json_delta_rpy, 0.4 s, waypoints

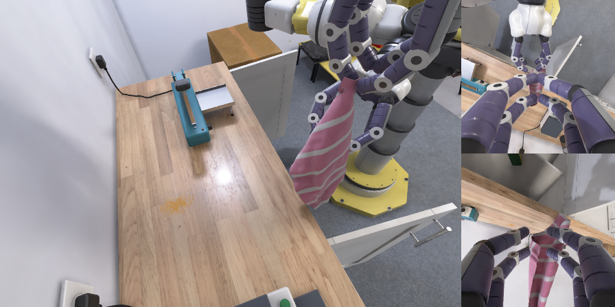R 735 -19 992, 85 0 -53, -11 98 -18, 40, tips 30 -33 234, 29 33 235, -29 33 234, -29 -33 235. L 771 18 1232, -7 0 -100, -5 100 1, 0, tips 29 7 235, 29 -11 235, -29 -13 235, -29 12 235. Camera 1152 144 1469, -34 -51 -79, -76 64 -8

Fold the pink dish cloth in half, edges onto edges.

{"right": {"position": {"x": 14.9, "y": -6.9, "z": 0.7}, "rotation": {"roll": 0.1, "pitch": -0.2, "yaw": 0.1}, "thumb": {"thumb_x": 0.0, "thumb_y": 0.0, "thumb_z": 0.1}, "index": {"index_x": 0.0, "index_y": 0.7, "index_z": 0.1}, "middle": {"middle_x": 0.0, "middle_y": -0.1, "middle_z": 0.1}, "ring": {"ring_x": 0.0, "ring_y": 0.1, "ring_z": 0.1}}, "left": {"position": {"x": 0.7, "y": 0.3, "z": -0.1}, "rotation": {"roll": 0.1, "pitch": 0.0, "yaw": 0.0}, "thumb": {"thumb_x": 0.0, "thumb_y": -28.3, "thumb_z": -15.8}, "index": {"index_x": 0.0, "index_y": 41.9, "index_z": -23.9}, "middle": {"middle_x": 0.0, "middle_y": 43.6, "middle_z": -24.7}, "ring": {"ring_x": 0.0, "ring_y": -42.8, "ring_z": -24.0}}}
